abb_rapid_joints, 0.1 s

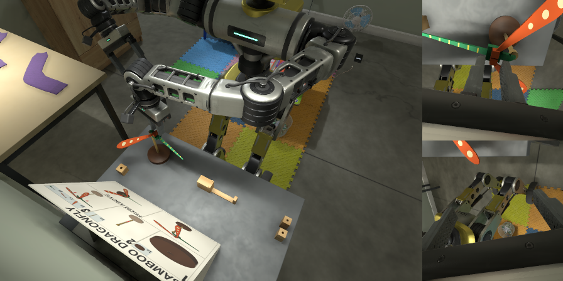R joints 131 113 -114 123 -62 98 -172, 258 -348 1016, 5 56 -83, 24 -81 -54, 109. L joints 92 -11 -91 71 92 -89 72, 399 -137 958, 0 0 -100, -17 -99 0, 22. Torso joints 407. Base. Camera 688 251 1526, -48 -32 -82, -53 85 -1
T_ROB_R: MoveAbsJ [131.1,113.3,-113.5,123.1,-62.0,97.7,-172.4], vmax, fine, tool0;
T_ROB_R: g_MoveTo 109.2;
T_ROB_L: MoveAbsJ [92.1,-10.9,-91.4,71.0,92.4,-88.8,72.0], vmax, fine, tool0;
T_ROB_L: g_MoveTo 22.4;
Set_torso [406.5];
Set_base [0.0,0.0,0.0];

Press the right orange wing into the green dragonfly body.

T_ROB_L: MoveAbsJ [92.9,-10.9,-90.6,71.0,93.0,-89.6,72.0], vmax, fine, tool0;
T_ROB_L: g_MoveTo 27.4;
